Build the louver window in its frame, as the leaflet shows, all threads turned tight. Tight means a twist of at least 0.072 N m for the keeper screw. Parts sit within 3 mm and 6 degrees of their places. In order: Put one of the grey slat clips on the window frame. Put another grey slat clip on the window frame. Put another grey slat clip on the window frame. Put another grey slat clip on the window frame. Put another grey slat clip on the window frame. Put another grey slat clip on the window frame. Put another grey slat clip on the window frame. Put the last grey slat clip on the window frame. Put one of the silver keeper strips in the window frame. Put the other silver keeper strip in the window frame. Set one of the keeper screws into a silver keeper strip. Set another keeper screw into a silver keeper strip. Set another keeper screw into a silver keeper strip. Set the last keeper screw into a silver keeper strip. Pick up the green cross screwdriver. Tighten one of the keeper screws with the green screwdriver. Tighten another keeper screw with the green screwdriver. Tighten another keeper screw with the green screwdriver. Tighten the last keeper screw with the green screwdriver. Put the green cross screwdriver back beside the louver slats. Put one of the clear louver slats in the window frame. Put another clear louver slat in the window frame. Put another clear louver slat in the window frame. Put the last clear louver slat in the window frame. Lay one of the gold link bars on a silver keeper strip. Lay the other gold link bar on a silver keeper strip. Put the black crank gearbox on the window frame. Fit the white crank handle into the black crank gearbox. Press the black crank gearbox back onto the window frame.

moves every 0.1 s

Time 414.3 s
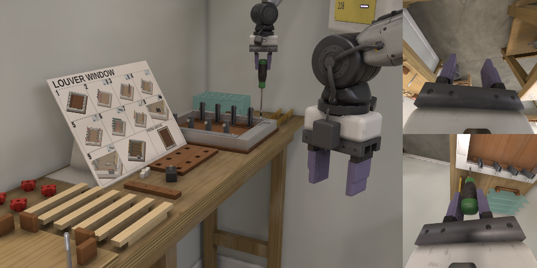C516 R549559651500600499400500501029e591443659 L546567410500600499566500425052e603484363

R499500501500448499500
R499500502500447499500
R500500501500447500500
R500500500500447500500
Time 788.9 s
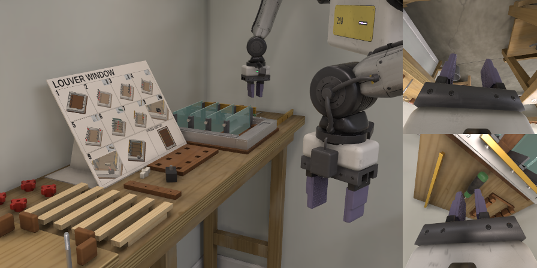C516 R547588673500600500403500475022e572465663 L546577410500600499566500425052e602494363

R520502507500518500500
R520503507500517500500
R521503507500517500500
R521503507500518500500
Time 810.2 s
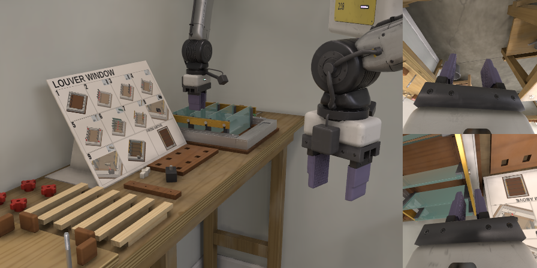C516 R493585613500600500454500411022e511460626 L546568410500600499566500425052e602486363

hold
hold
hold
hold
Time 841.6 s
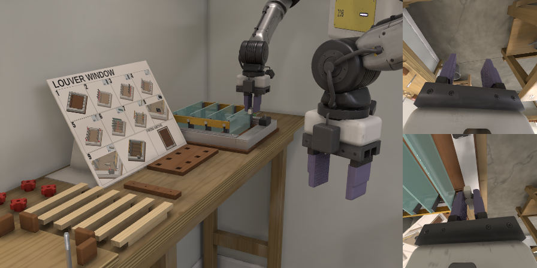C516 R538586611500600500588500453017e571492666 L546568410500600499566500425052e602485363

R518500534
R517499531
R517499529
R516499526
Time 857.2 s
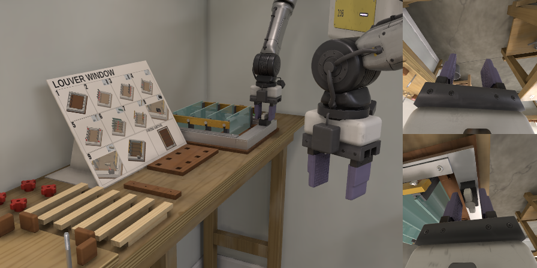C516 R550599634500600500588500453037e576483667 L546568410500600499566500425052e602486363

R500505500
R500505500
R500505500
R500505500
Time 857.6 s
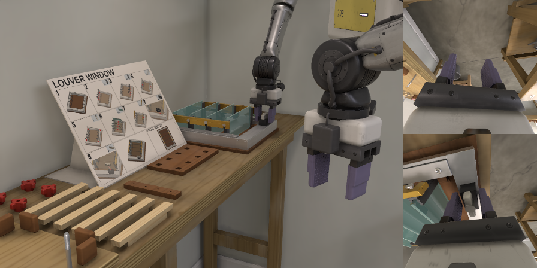C516 R550601634500600500588500453037e575485667 L546568410500600499566500425052e602486363

R500504500
hold
hold
hold
R500500500500500500463
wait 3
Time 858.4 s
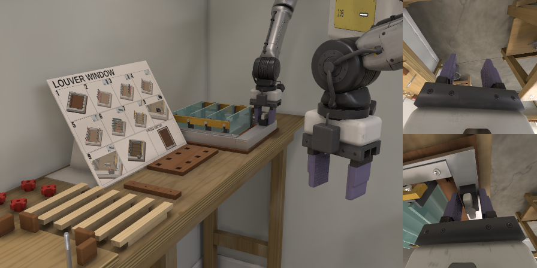C516 R550602634500600500588500453037e575486667 L546568410500600499566500425052e602486363

hold
hold
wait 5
R500501500
R500503500
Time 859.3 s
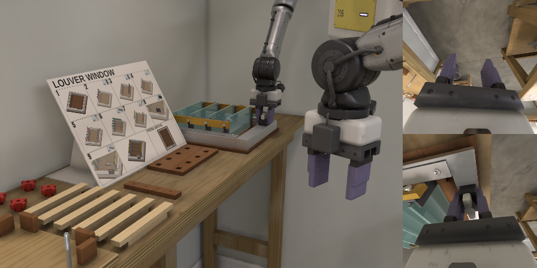C516 R550602634500600500588500453027e575486667 L546568410500600499566500425052e602485363

R500504500
R500500499
hold
hold
hold
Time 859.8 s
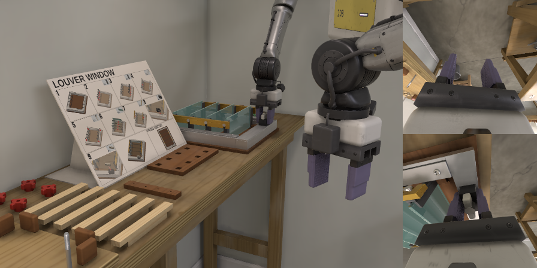C516 R550602634500600500588500453027e575486667 L546568410500600499566500425052e602486363

hold
hold
R499500499500500500515
R499500500500500500512
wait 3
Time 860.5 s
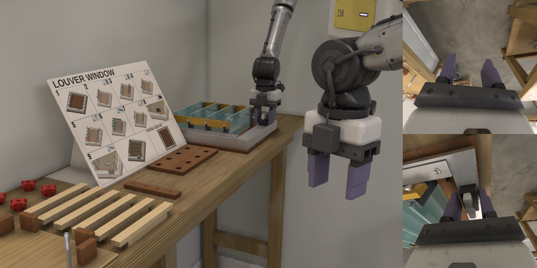C516 R550602634500600500588500453039e575486667 L546568410500600499566500425052e602485363

hold
hold
hold
R501496499
R501490499
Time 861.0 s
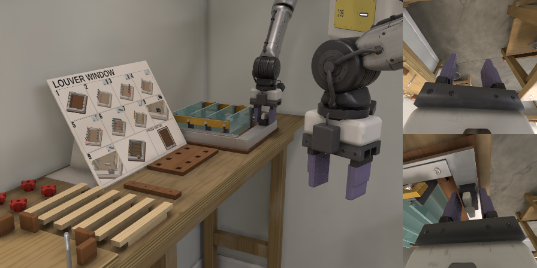C516 R550601633500600500588500453039e575485667 L546568410500600499566500425052e602486363

R500484500
R499479501
R500473501
R504468500500500500506
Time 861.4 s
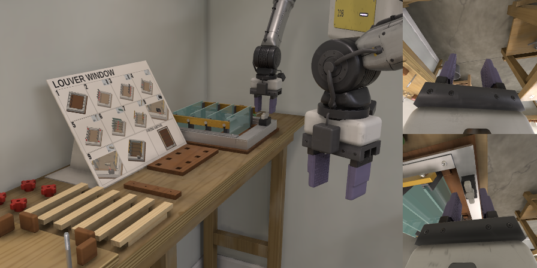C516 R550591634500600500588500453039e577477667 L546568410500600499566500425052e602486363

R511466498
R517466497500500500511
R520469497
R520473497500500500515
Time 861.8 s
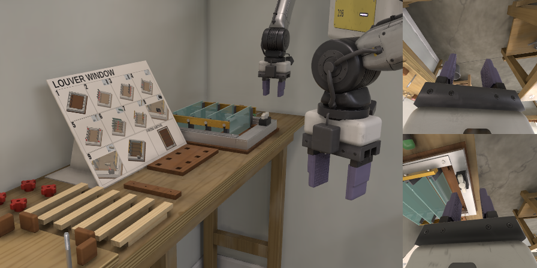C516 R557577633500600500588500453039e582461664 L546568410500600499566500425052e602485363

R517479498
R513483499499500500514
R509488499
R506492499
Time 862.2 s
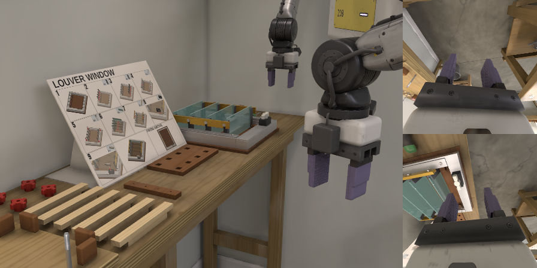C516 R563570632500600500588500453055e585451661 L546568410500600499566500425052e602485363

R503496499
hold
hold
hold
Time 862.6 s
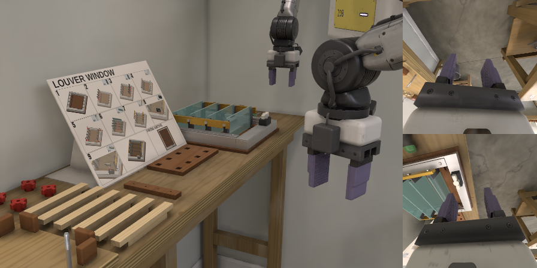C516 R563570632500600500588500453055e585450660 L546568410500600499566500425052e602485363

hold
hold
hold
hold
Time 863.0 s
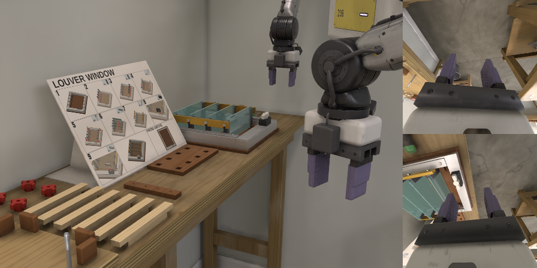C516 R563570632500600500588500453055e585450660 L546568410500600499566500425052e602486363

done
